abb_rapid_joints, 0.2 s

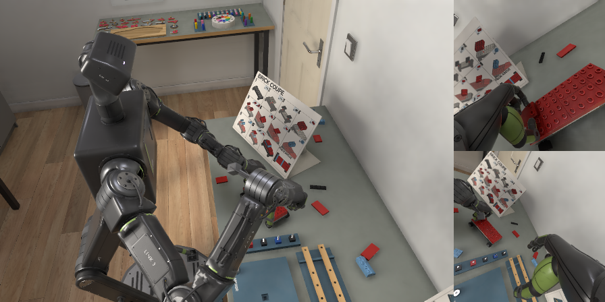R joints 55 60 -25 114 85 -90 3, 444 -268 325, 0 1 -100, 77 64 0, 84, tips 15 -3 124, 24 96 126, 6 97 126, -10 40 66, -22 39 59. L joints 36 18 -62 108 1 -105 82, 447 68 54, 2 1 -100, -91 -41 -2, 16, tips 18 -25 107, 18 -67 108, 7 -45 63, -10 -43 56, -22 -42 51. Torso joints 465. Base. Camera 260 -811 1061, 7 73 -68, 99 -14 -5
T_ROB_R: MoveAbsJ [55.2,59.9,-24.5,113.7,85.1,-90.4,2.5], vmax, fine, tool0;
T_ROB_R: g_MoveTo 84.4;
T_ROB_R: Set_thumb [15.2,-2.9,124.3];
T_ROB_R: Set_index [23.8,96.5,125.7];
T_ROB_R: Set_middle [6.4,96.5,125.6];
T_ROB_R: Set_ring [-9.9,40.2,65.7];
T_ROB_R: Set_little [-21.5,39.2,59.4];
T_ROB_L: MoveAbsJ [35.6,17.7,-62.3,107.9,1.2,-105.4,82.3], vmax, fine, tool0;
T_ROB_L: g_MoveTo 15.8;
T_ROB_L: Set_thumb [17.8,-25.2,106.6];
T_ROB_L: Set_index [17.7,-67.3,107.7];
T_ROB_L: Set_middle [6.5,-44.7,63.0];
T_ROB_L: Set_ring [-10.0,-42.8,55.9];
T_ROB_L: Set_little [-21.8,-42.0,50.6];
Set_torso [464.7];
Set_base [0.0,0.0,0.0];

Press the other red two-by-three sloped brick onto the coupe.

T_ROB_R: g_MoveTo 84.5;
T_ROB_R: Set_index [23.6,97.1,125.8];
T_ROB_R: Set_middle [6.5,96.3,125.6];
T_ROB_R: Set_ring [-9.9,40.3,65.8];
T_ROB_R: Set_little [-20.8,39.1,59.5];
T_ROB_L: MoveAbsJ [35.5,17.7,-62.3,107.9,1.2,-105.4,82.3], vmax, fine, tool0;
T_ROB_L: g_MoveTo 1.0;
T_ROB_L: Set_thumb [18.0,-33.7,103.1];
T_ROB_L: Set_index [18.5,-58.1,104.1];
T_ROB_L: Set_middle [6.6,-44.8,63.0];
T_ROB_L: Set_ring [-10.2,-43.1,55.8];
T_ROB_L: Set_little [-21.4,-42.0,50.5];
Set_base [0.1,0.0,0.0];
